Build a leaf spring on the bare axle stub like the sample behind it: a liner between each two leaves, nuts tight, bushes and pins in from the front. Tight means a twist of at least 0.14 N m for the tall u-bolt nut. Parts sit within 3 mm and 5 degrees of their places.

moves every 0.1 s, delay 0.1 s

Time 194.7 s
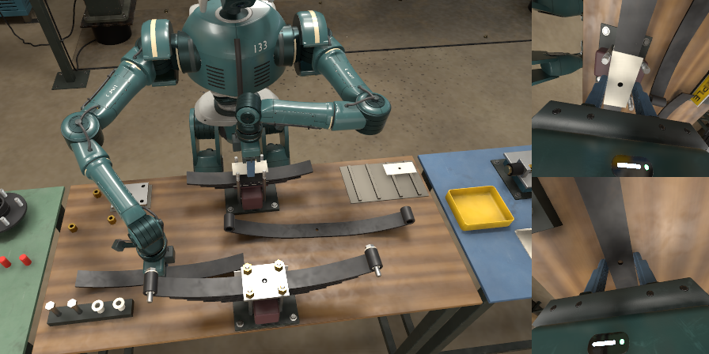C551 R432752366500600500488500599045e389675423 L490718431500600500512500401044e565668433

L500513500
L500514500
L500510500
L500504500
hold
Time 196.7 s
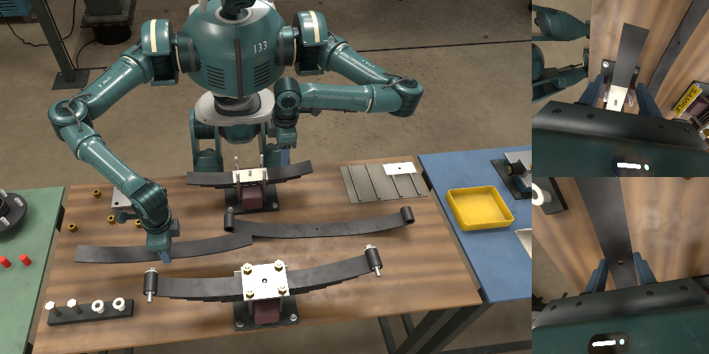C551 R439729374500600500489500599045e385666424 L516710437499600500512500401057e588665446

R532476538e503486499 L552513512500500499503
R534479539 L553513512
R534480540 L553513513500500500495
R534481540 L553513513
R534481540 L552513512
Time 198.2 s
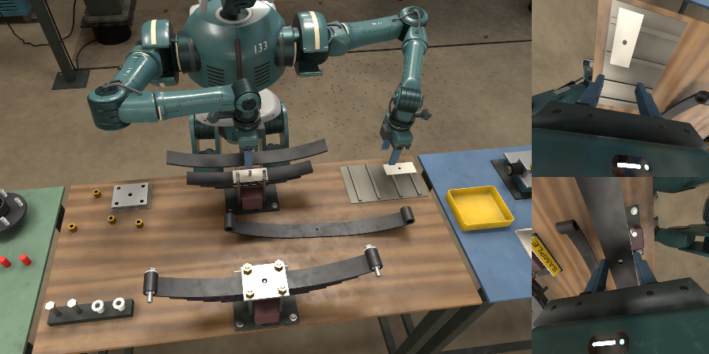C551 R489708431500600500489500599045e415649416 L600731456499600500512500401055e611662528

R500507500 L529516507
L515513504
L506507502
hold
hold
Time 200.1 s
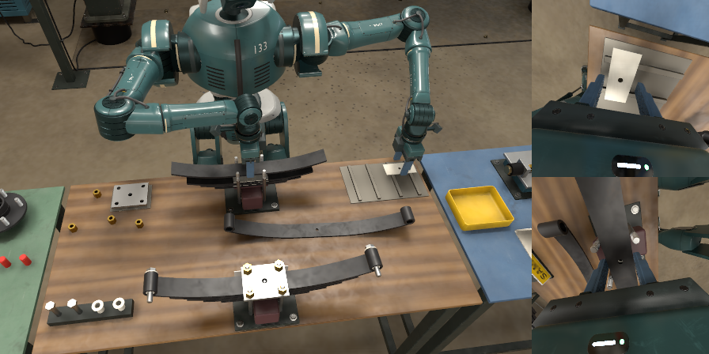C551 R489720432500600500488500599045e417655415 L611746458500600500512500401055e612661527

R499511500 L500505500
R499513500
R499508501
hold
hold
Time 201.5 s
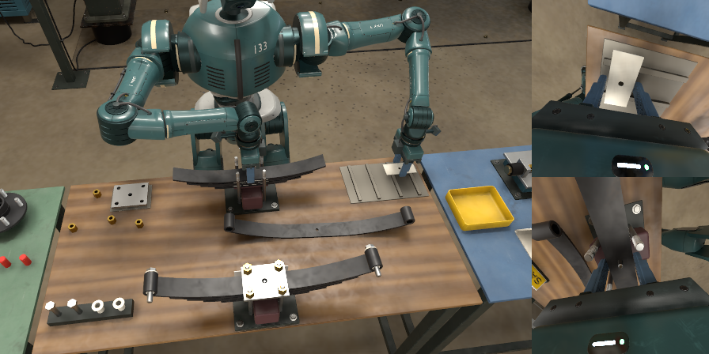C551 R489724432500600500488500599045e417658415 L611748458500600500512500401045e612662526

R489452491 L498473500500500500490
R483454484 L494460498500500500490
R478458478 L488453497500500500490
R473464472 L478453495
R469470468 L469458493
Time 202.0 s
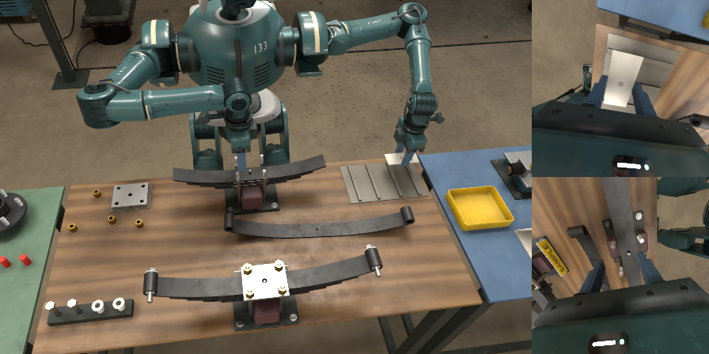C551 R483702425501600500489501599057e408648418 L609733457500600500512500401044e610660530

R467474466 L460466491
R467475465 L454474490
R467475465 L450482489
R466475465e481491511 L448488488
R466475465e484492510 L447491488
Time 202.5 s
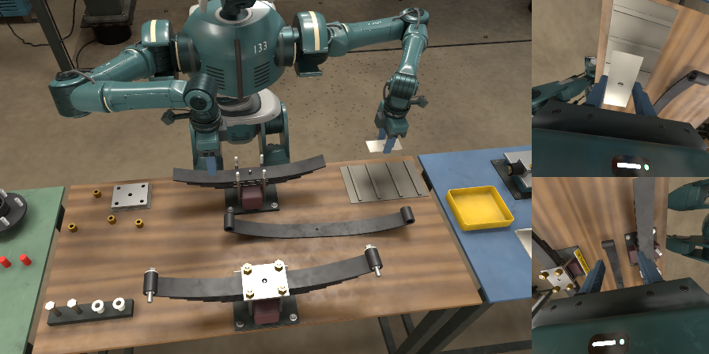C551 R466687408501600500489500599057e393645423 L587716453500600500512500401044e613662524

R467475466e488493508 L447492488
R467476466e491487509 L447492488
R469479468e493486509 L447492489
R477493476 L447492489e493505437
R486506485 L447492488e486501434
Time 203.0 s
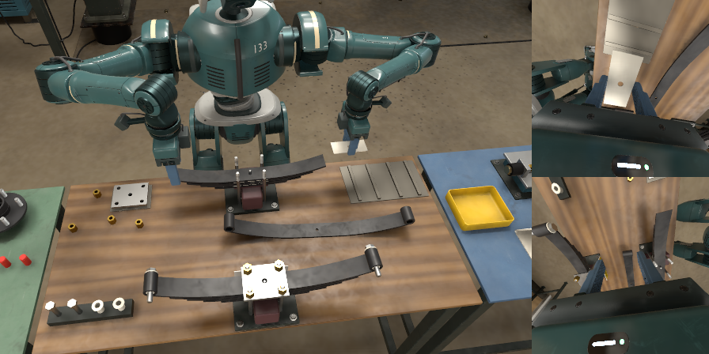C551 R448675390501600500489500599057e387640428 L559712447500600500512500401044e614666497

R494509493 L447492488e480500434
L447493488e474499436
L447492488500500501500
L447492488
L447492488
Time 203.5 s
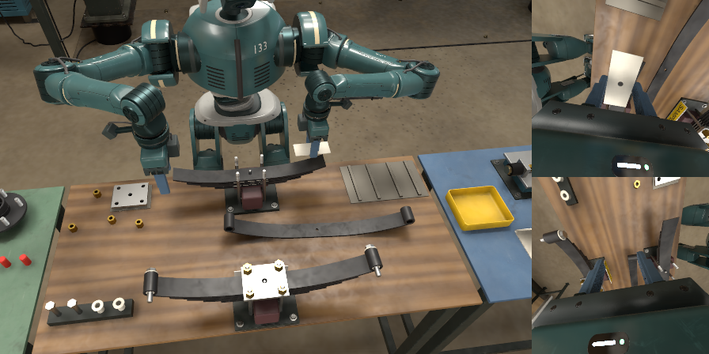C551 R444676386500600500489500599057e386641429 L531707440500600500512500401044e602666462

L447492488
L447492488
L448494488
L450501489
L456510490
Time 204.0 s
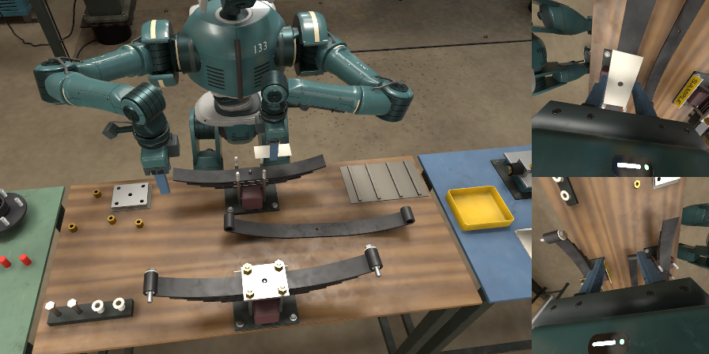C551 R444677386500600500489500599057e386641429 L503703434501600500512500401044e577663439

L471518494
R500500500 L487522497
L497515499
L500506500
hold
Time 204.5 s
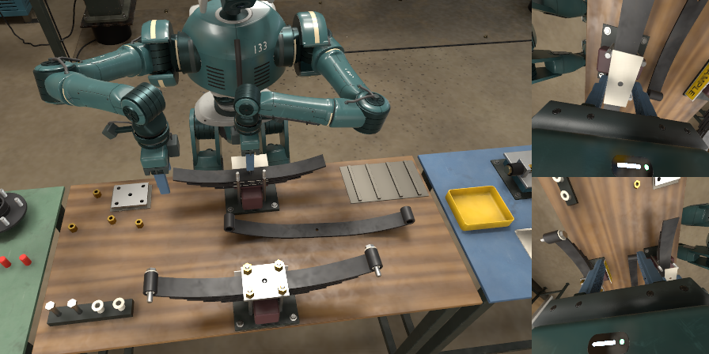C551 R444677386500600500489500599057e386641429 L490711431500600500512500401044e564667433

hold
hold
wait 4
R501500499 L501500499
hold
hold
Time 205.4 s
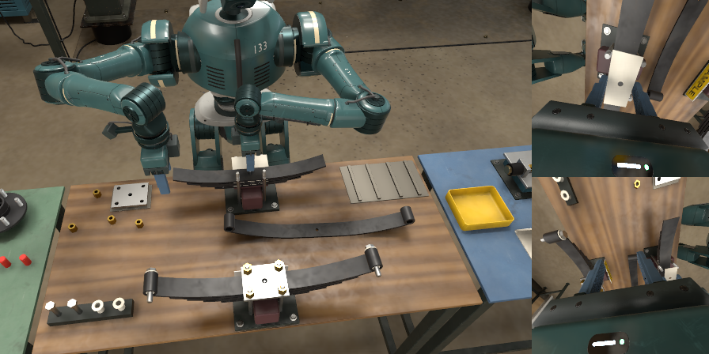C551 R445677386500600500489500599057e386641428 L490711431500600500512500401044e565667433

hold
L500507500
L500513500
L500517500e503507501
L500518500e502506501
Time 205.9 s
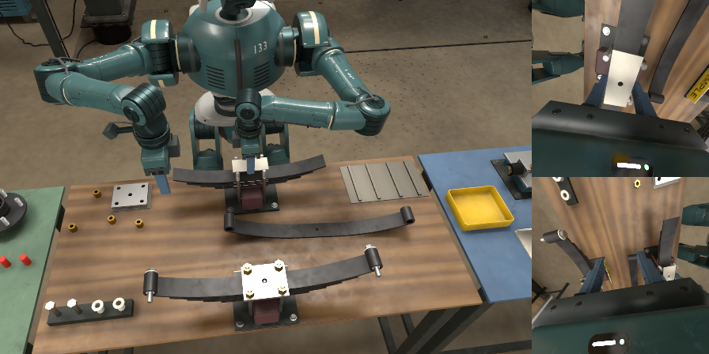C551 R445677386500600500489500599057e386641428 L491715431500600500512500401044e565668433

L500515500
L500511500
L500510500
L500511500
L500509500
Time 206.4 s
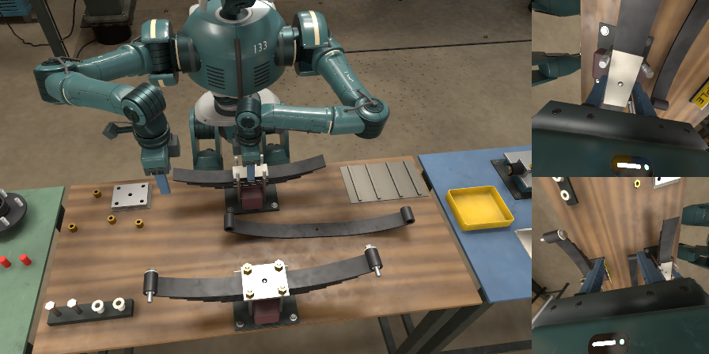C551 R445677386500600500489500599057e386641428 L491722431500600500512500401044e566671433

hold
hold
hold
L500499500500500500514
L500499500500500500513
L500500500
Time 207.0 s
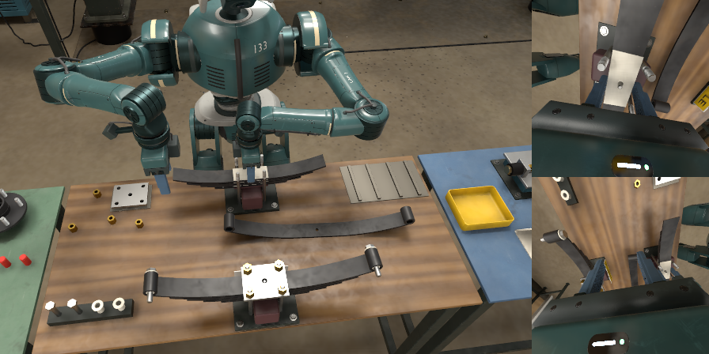C551 R445677386500600500489500599057e386641428 L491723431500600500512500401049e566672433

hold
L500494500
L501482499
L504470497
L511463493500501500500
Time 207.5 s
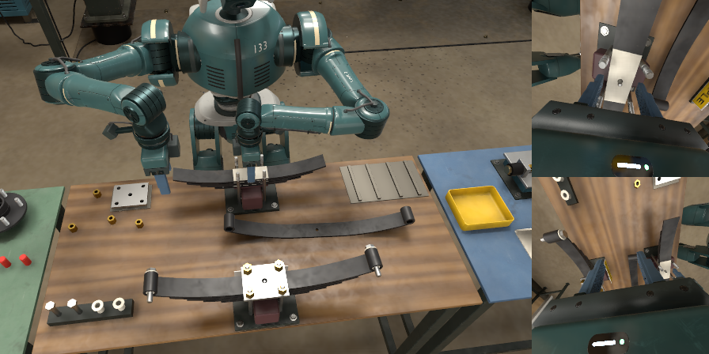C551 R445677386500600500489500599057e386641428 L491720431500600500512500401057e566671433

L522467486500501500503
L533481479500501500500
L540497475500501500500
L541508474500501500496
L541514474500502499495
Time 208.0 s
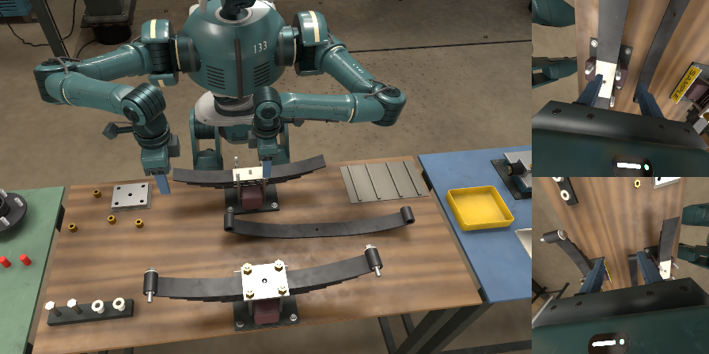C551 R445677386500600500489500599057e386641428 L503708423499600500510500401060e576665438

L541516474
L542517474500501500500
L542518474500501500500
L539522476
L535527478500501499500
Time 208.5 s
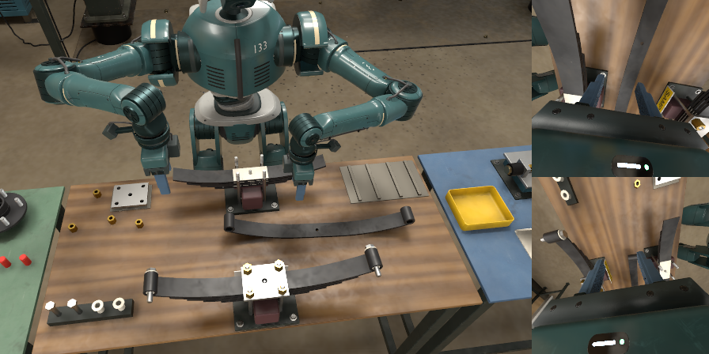C551 R445677386500600500489500599057e386641428 L525716409499600500508501400055e589669448

L529534482499502499500
L521540487
L513539492500501500500
L506532496
L501520498
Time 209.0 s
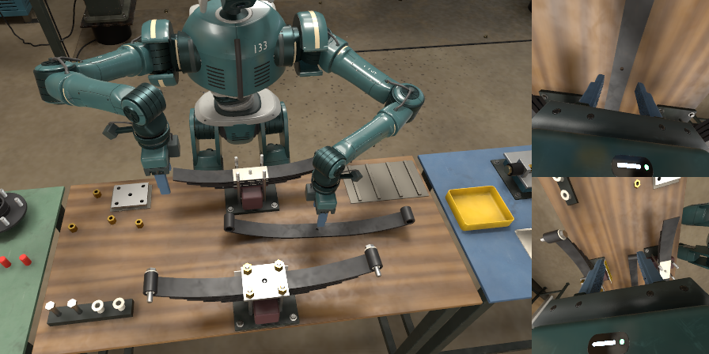C551 R445677386500600500489500599057e386641428 L539734401500600501506501400055e593676453

L499509500499500500500
hold
hold
hold
hold
L499509500
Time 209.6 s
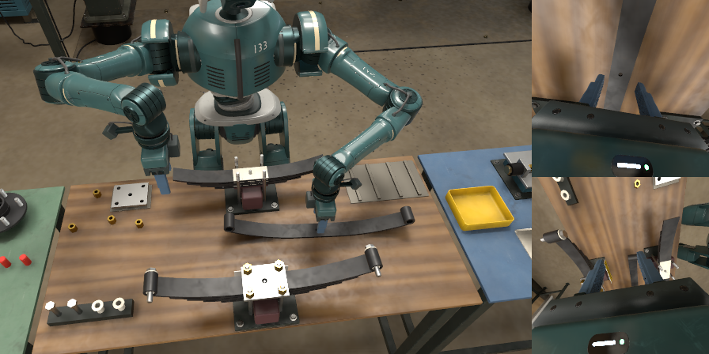C551 R445677386500600500489500599057e386641428 L539739400500600500505500400055e593679453

L499519500
L499525500
L500523500
L499518500
L500511500
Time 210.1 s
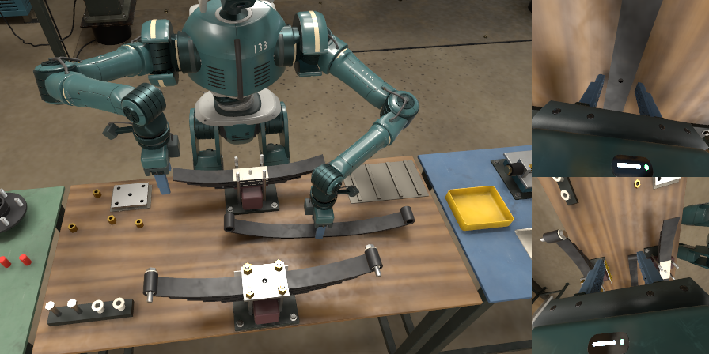C551 R445677386500600500489500599057e386641428 L539748400500600500505500400055e592682453

L500505500
hold
L500501500
R500500500
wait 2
L501500500
L501500500500501500460
L501499500500501500460
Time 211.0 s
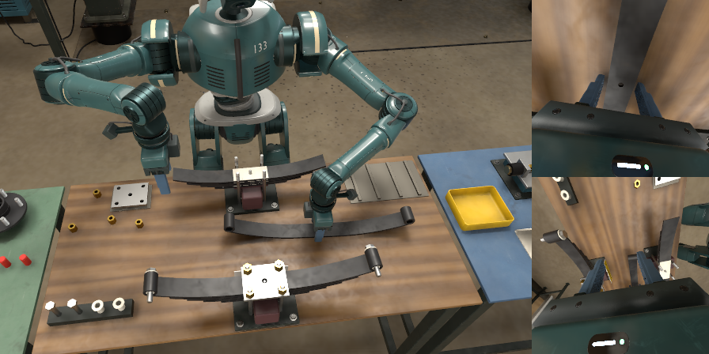C551 R445677386500600500489500599057e386641428 L539751400500600500505500400055e591684453

L501499499500500500460
L500500500500500500460
L499498500500500500490
L495489499500500500490
L489476498500500500490
L482459496
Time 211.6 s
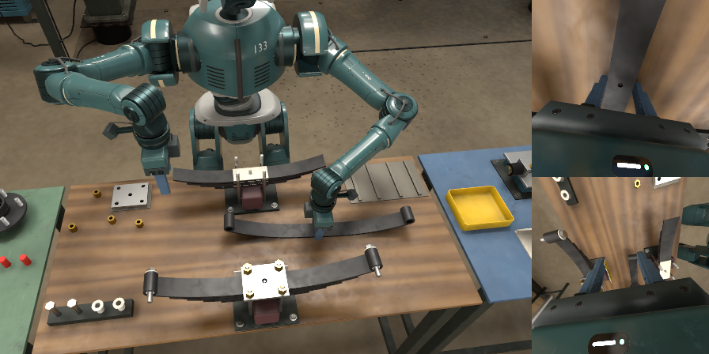C551 R445677386500600500489500599057e386641428 L539750400500600501505501400045e591684453

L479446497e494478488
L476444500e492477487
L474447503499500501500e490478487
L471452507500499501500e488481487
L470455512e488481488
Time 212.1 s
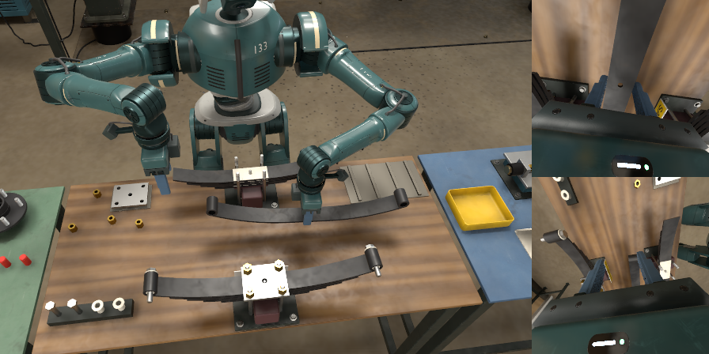C551 R445676386500600500489500599057e386641428 L528728400500600500506500400045e587674446

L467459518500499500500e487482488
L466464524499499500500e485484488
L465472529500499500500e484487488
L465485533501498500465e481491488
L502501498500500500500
